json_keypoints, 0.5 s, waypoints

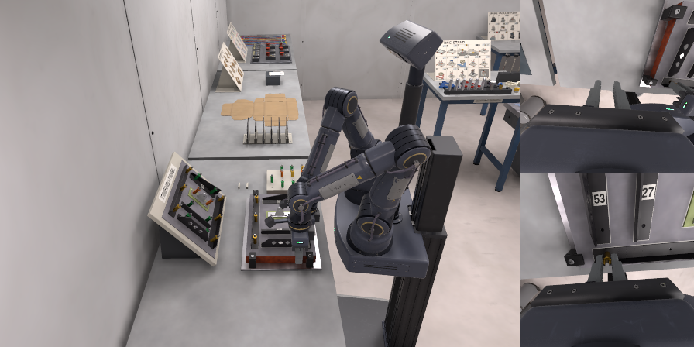R 285 105 937, 0 0 -100, 13 -99 0, 15. L 299 357 1073, 0 0 -100, 13 -99 0, 22. Base. Camera 255 1279 1966, 14 -83 -54, -99 -15 -3
{"right": {"points": [285.0, 104.1, 1057.5, 282.6, 121.8, 937.6, 287.1, 87.3, 937.4]}, "left": {"points": [299.5, 356.8, 1193.1, 301.9, 335.8, 1073.1, 296.5, 377.9, 1073.1]}, "base": [0.0, 0.0, 0.000]}

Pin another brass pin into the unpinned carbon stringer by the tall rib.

{"right": {"points": [285.2, 104.0, 1057.9, 281.7, 128.8, 937.9, 288.2, 79.6, 937.8]}, "left": {"points": [299.4, 356.2, 1193.5, 301.9, 335.4, 1073.5, 296.5, 377.5, 1073.6]}, "base": [0.0, -0.1, 0.000]}
